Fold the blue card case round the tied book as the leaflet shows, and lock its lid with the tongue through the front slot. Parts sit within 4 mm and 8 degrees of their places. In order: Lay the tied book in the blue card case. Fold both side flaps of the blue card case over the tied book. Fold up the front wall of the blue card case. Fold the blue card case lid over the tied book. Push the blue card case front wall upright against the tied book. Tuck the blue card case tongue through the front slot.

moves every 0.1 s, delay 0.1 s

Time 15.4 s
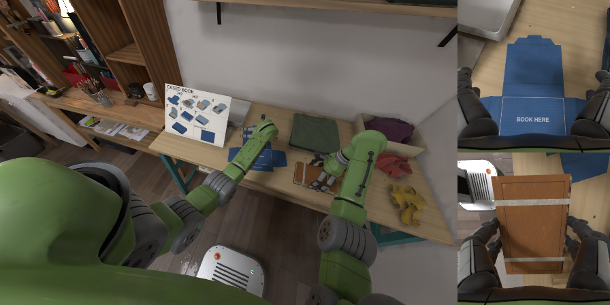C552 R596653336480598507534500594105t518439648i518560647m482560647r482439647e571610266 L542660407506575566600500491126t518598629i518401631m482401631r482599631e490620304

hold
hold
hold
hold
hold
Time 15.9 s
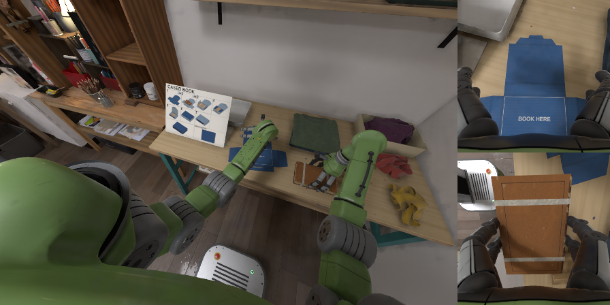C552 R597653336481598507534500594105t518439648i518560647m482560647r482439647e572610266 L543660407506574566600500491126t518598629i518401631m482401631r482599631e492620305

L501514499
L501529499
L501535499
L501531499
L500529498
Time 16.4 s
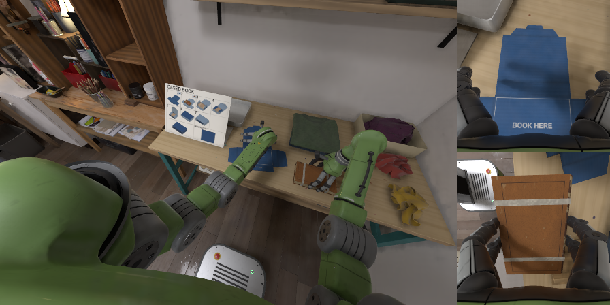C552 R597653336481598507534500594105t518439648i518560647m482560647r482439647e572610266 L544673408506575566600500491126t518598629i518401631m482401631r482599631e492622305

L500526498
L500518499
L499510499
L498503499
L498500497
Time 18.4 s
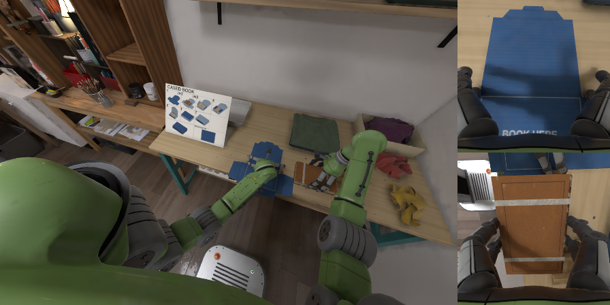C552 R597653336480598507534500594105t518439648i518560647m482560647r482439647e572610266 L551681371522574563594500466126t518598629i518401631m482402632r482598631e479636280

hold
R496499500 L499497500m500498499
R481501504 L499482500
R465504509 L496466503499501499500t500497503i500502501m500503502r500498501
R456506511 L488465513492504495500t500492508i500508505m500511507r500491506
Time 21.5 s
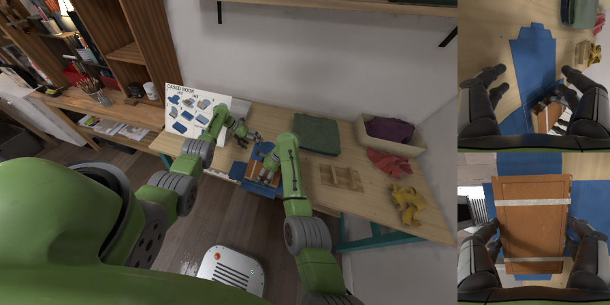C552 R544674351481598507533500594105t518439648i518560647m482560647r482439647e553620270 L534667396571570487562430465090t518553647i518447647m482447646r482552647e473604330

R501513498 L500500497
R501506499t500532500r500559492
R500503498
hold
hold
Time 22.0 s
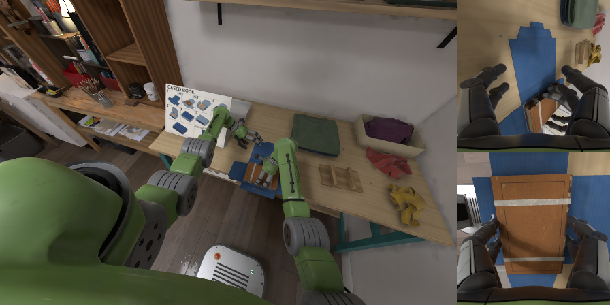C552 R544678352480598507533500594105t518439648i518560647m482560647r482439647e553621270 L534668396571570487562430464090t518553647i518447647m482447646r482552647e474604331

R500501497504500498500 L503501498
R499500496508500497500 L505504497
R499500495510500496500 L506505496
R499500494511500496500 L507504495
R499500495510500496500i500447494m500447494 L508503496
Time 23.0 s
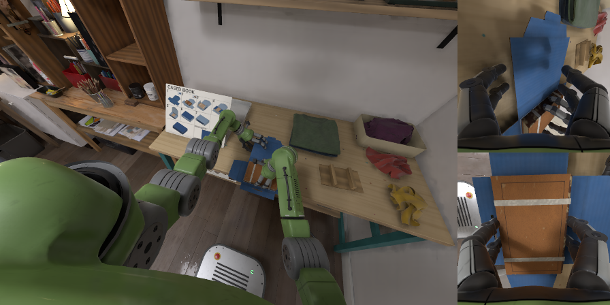C552 R543676350487596525532480593105t518439648i518560647m482560647r482439647e551627258 L544671393571570487562430465090t518553647i518447647m482447646r482553647e479605329

L513490494
R500503499500500499500 L506483497
R501504500497500501500 L500477496e498504493
R501505501493500502500 L498474493
R502506502491500503500 L497474490
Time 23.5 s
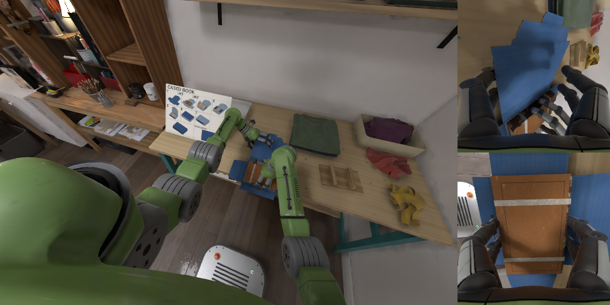C552 R543677351485596522532484593105t518439648i518560647m482560647r482439647e552625261 L548664390570570488563431464090t518553647i518447647m482446646r482553647e479607325

R501506502491500503500 L496474487m500502501
R501506501492500503500 L494477483
R501505500493500502500 L494482482m500503501
L496489488
L498495497m500507501
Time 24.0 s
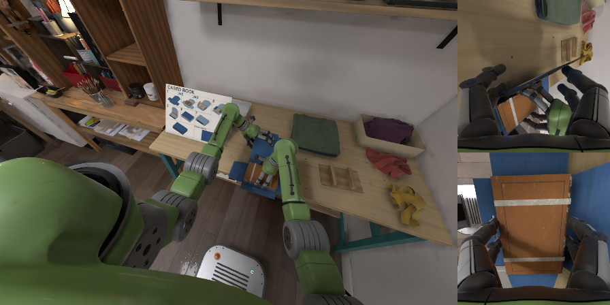C552 R544678352481598508533499594105t518438648i518560647m482560647r482439647e553621270 L545653383571570488562431464090t518553647i518447647m482442646r482553647e477611317

R500504498499500500500 L497502509m500508501
L493506517m500509501
L479506517m500508500
L465504511m500504500
L456501500
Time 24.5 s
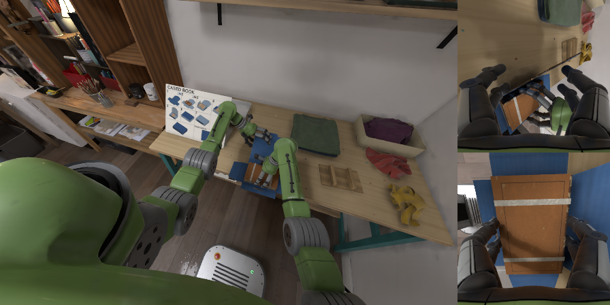C552 R543678352480598507533500595105t518438648i518560647m482560647r482439647e552621270 L539655389571569487562430464090t518553647i518447647m482451647r482553647e473608322

L457500491m500497500
L472500491m500496500
Lm500496500
hold
hold
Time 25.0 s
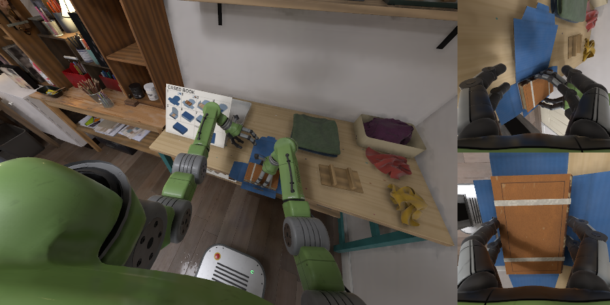C552 R544678352480598507533500595105t518439648i518560647m482560647r482439647e553621270 L525655387571570488562430465090t518553647i518447647m482448647r482553647e468610319

L500499498
L500499498
R500502497 L498501495t500494500i500505500m500504500r500495500
R500499497 L494503488499500501500
Rt500516502i500472501m500472501r500531501 L490505482498500501500i500505500m500504500r500495500e495511487
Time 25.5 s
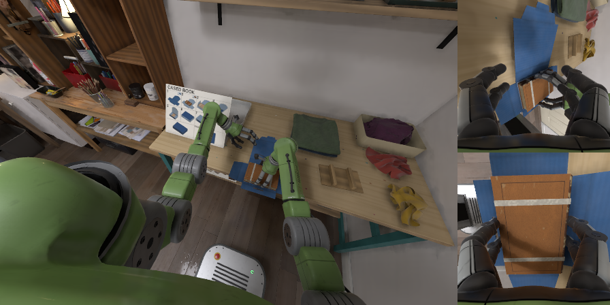C552 R544678352480598507533500595105t518439648i518560647m482560647r482439647e553621270 L524656386570570487563430465085t518550647i518449646m482449647r482550647e467611316

R500499498t500499500i500499500m500499500r500500501 L489506480498500501500i500504500m500504500r500497500e495511486
Ri500501500m500501500r500499500 L489506480498500502500r500498500e495510487
Rt500499500i500501500m500501500r500499500 L489505481498500502500t500503500m500501500
R500491498t500499500i500501500m500501500r500499500 L489506481498500501500t500496500i500510500m500508500r500490500
R500477499t500498500i500502500m500502500r500498500 L490506481498500501500t500499500i500501500m500501500r500499500
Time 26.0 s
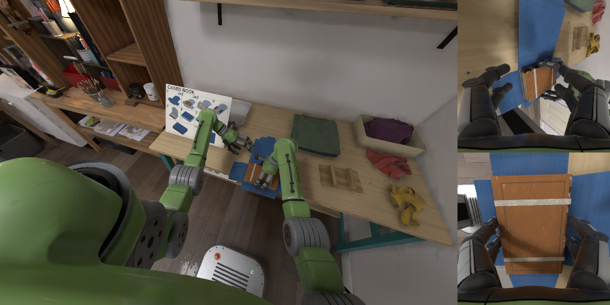C552 R544678351480598507533500595111t518436648i518563647m482563647r482436647e553620270 L519659376569571486565431468078t518548647i518454646m482454647r482546647e464617308

R501468498500502501500t500515500i500481502m500481502r500519502 L490507481497500501500t500495500i500505500m500506500r500494500
R504468496498505502500t500530500i500460500m500460500r500541501 L489507481497500502500t500501500i500496500m500497500r500504500
R510477490495512506500t500540496i500445492m500445492r500556493 L489506481t500501500
R519490483491522510500t500489499i500509498m500509498r500490498 L490506481498500502500i500496500
R524500478489528513500t500481499i500522499m500522499r500477498 L490506481497500502500
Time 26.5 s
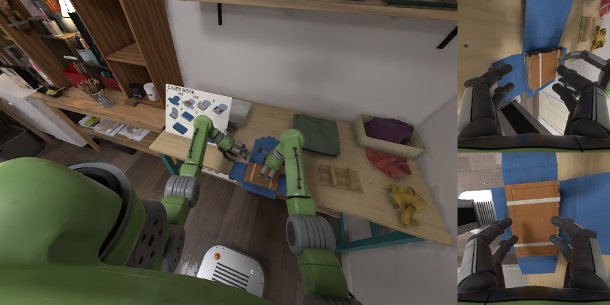C552 R547665349476597505545506589035t518469647i518520645m482520645r482479646e556614268 L513663367567572484567431470074t518546647i518456647m482455647r482545647e462620299

R526504477488530514500t500485499i500524501m500524501r500477500 L490506481
R525505477488530514500t500505499 L489506481498500501500
R524505477488530513500e514501487 L489506481498500501500
R524505477488530513500 L489506482497500501500
R524505477488530514500t500501500 L489507481497500502500
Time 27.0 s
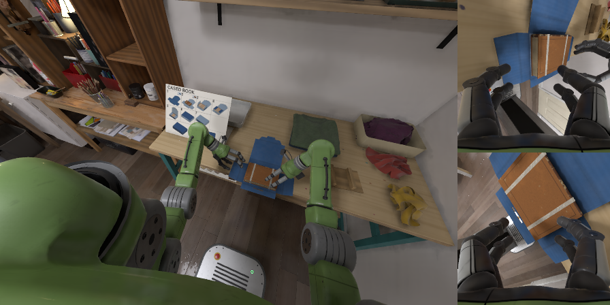C552 R559667337455589505579538549076t518454647i518546647m482546647r482454647e563614260 L507667357565573481568432474076t518546647i518454647m482454647r482545647e460622291

R524506477488530514500 L489506482498500502500
R524505476488530513500 L489506481498500502500
R524505476488530513500 L492505485e498505491
R524505476488530513500 L496502492
R518504482491523511500
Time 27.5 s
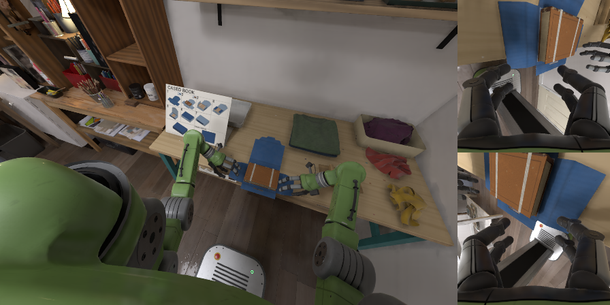C552 R572669326439577517577563492076t518454647i518546647m482546647r482454647e567613251 L502670349563574479570433476076t518546647i518454647m482454647r482545647e459624285

R508502491496511505500
hold
hold
hold
R500499499500500500500
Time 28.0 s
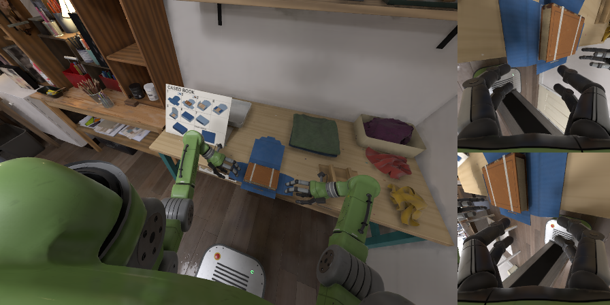C552 R575670323437574522570567476076t518454647i518546647m482546647r482454647e568613249 L502670349563574479570433476076t518546647i518454647m482454647r482545647e459623285

R500502499 L500503499
R498520498 L501520497
R496537499 L503536495
R491530501 L508530494
R486512504 L513513494500500500500
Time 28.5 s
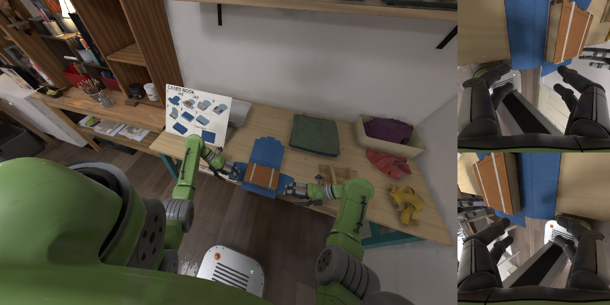C552 R574680323436574521570567476076t518454647i518546647m482546647r482454647e568617250 L503680348563574478570433476076t518546647i518454647m482454647r482545647e459627284

R482501504 L516501493
R482495504 L516495492
R487484503 L512483494
R491473502e495495497 L509473496
R488472504 L512472495e503495498
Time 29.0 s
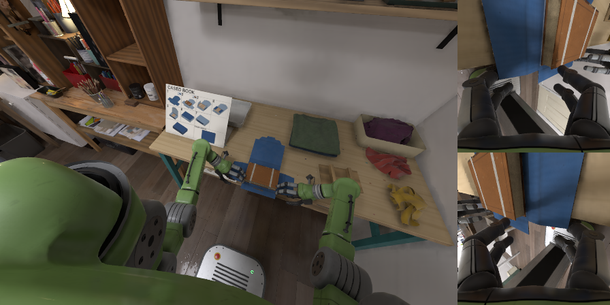C552 R566677325437575522571567476077t518454647i518547647m482546647r482454647e564616248 L510677345563574479570433476077t518546647i518453646m482454647r482545647e461626282

R482478506 L518478493
R479484507e494500499 L521484492i500503500
R480488506i500496500e494501499 L519487493i500505501
R487493503i500494500e497501500 L512493495i500506501
R496498500e500500501 L503499498i500506501
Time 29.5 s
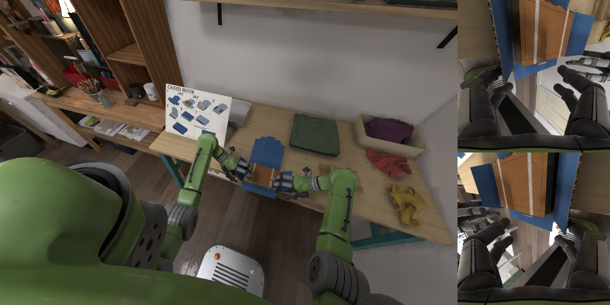C552 R558667328437575522571566476079t518454647i518549646m482546647r482454647e561615246 L519667342563575479571433476079t518546647i518451646m482454647r482545647e462625281

R507507496i500494500e503504502 L492507502i500506500e500500501
R515512494 L485512505i500505500e497501504
R519512494i500496501 L482512507
R519508496 L483508509
R512504498i500500501 L489503506i500500499
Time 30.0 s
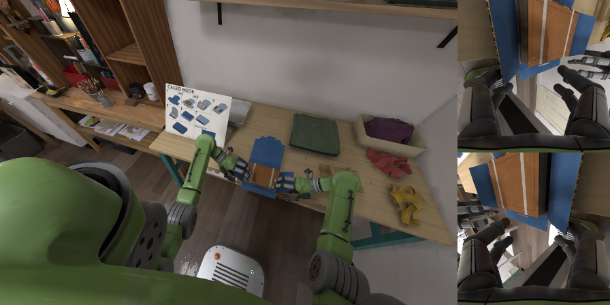C552 R563671327436574522570567476074t518454647i518544647m482546647r482454647e564616248 L514670345564574478570433476074t518546647i518456647m482454647r482545647e461625283

Ri500502500 Li500498500
Li500497500
hold
hold
Ri500501500
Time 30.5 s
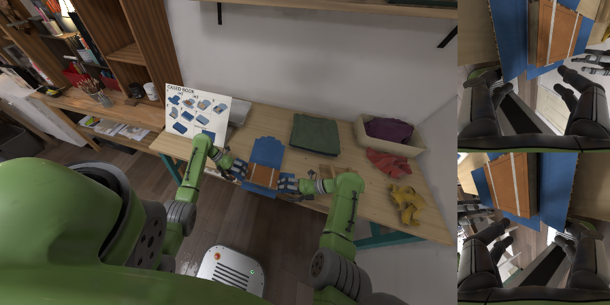C552 R566671326437574522570567476075t518454647i518545647m482546647r482454647e564616248 L512671346564574478570433476075t518546647i518455647m482454647r482545647e461625283

L500500500
L500501500
hold
hold
hold
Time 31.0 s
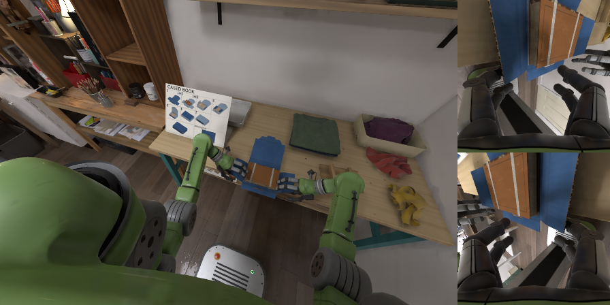C552 R566671326437574522570567476076t518454647i518546647m482546647r482454647e564616248 L512672346563574478570433476076t518546647i518455647m482454647r482545647e461625283

R506502505499500498500 L500501517
R512505513499500496500 L502504536
R512505521498500495500 L508503547
R509503525498500494500 L513502549
R505501524498500493500 L516499546
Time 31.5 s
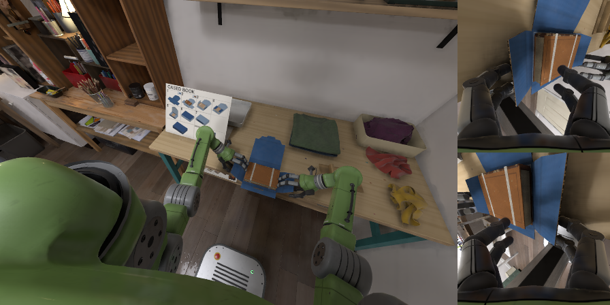C552 R570674334442579519575562475076t518454647i518546647m482546647r482454647e568615256 L515673364564574477570432476076t518546647i518454647m482454647r482545647e464621301

R501499520498501493500 L517497539
R497493512499501495500 L514492522
R492486505 L511486505
R489481502 L511482496
R487479502 L512479494
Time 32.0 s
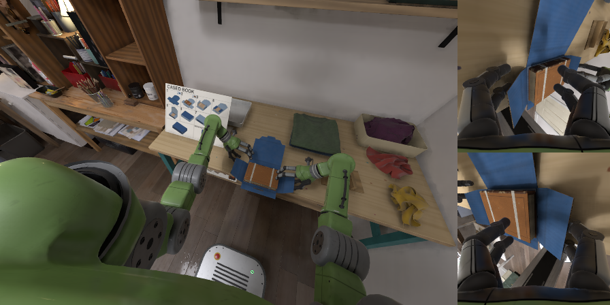C552 R568669341447583518578556473076t518454647i518546647m482546647r482454647e567613260 L522668374563574478570433476076t518546647i518454647m482454647r482545647e468615311

R486481504 L514481493
R484484505 L516484494
R483488505 L517487494
R483490505 L516490494m500502499
R484493504i500498499 L515493493m500503499
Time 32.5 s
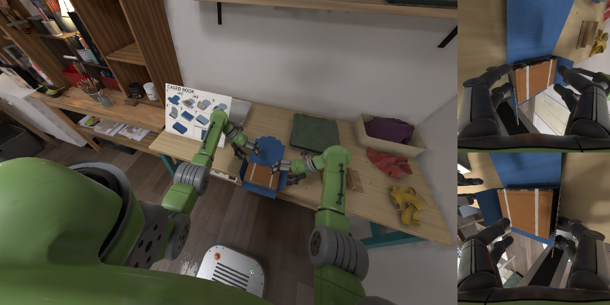C552 R560662343447583518579556473077t518454647i518547647m482547647r482454647e564610260 L530661371563574478570433476076t518546647i518454647m482451647r482545647e471613309

R487495503m500498500 L512496494m500504500
R493498501 L506506496m500505500
R497499500 L501514498
R497500501 L500514499
R494499502m500498500 L501509499
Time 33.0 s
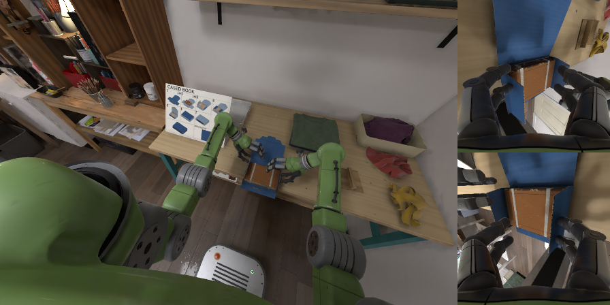C552 R556661345447583518578556473076t518454647i518546646m482547647r482454647e563610261 L534664370563574478570433476076t518546647i518454647m482455646r482545647e472614309

R491500502 L501505499
R488501503
R487504503i500498501m500497500 Lm500500501
R487506503
R489509503i500496501m500495500 Lm500500501
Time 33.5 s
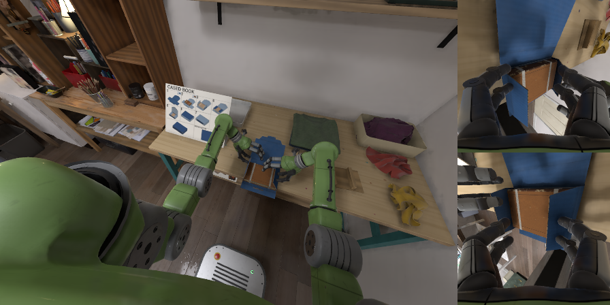C552 R551663347448583518579555473078t518454647i518548646m482548646r482454647e561610261 L534665370563574478570433476076t518546647i518454647m482455646r482545647e472614310

R491511502 Lm500500501
R493511501m500498500
R496511500i500496500m500501500
R498508499m500502500 Lm500500501
R500504499
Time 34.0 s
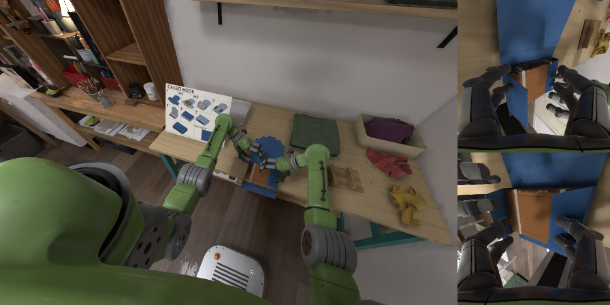C552 R548667348448583518579555473073t518454647i518543647m482543646r482454647e561612262 L534665370563574478570433476076t518546647i518454647m482454647r482545647e472614310

Ri500501501
Ri500502501m500504501
R499503499i500503501m500505501
Ri500504500
Ri500505500m500506501 L501500498
L499495499
Ri500506500m500507501 L498489500500501500500m500501500
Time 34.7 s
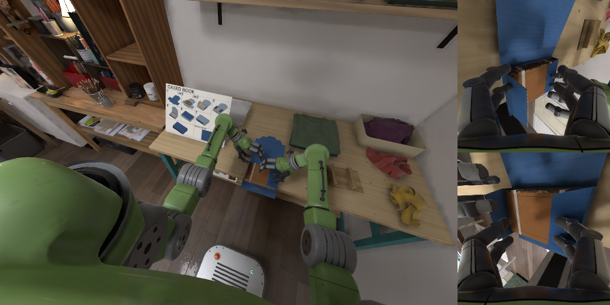C552 R548667348448583518579555473072t518454647i518543647m482543646r482454647e561612262 L534665370563574478570433476076t518546647i518454647m482453647r482545647e472614310

L500486500
Ri500507500m500508501 L503486499
Ri500507499m500508500 L506492497
R500504498i500508499m500509500 L508496497m500503499
L510499496
